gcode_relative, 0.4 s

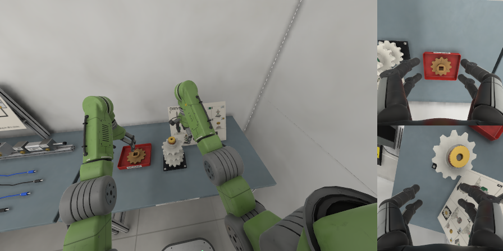R 578 -79 263, 0 0 -100, 90 44 0, 79, tips 18 -48 146, 18 47 146, -18 47 147, -18 -47 146. L 558 253 239, -1 -1 -100, 0 100 -1, 80, tips 18 48 146, 18 -48 147, -18 -47 146, -18 48 146. Base. Camera 117 -13 760, 72 -12 -68, -17 -99 0

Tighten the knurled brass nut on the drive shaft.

T1 G91 G1 X-7.0 Y-90.9 Z-7.6 A0.0 B0.0 C0.0 S80.4
T2 G91 G1 X-0.2 Y-0.4 Z0.2 A0.0 B0.0 C0.0 S80.3
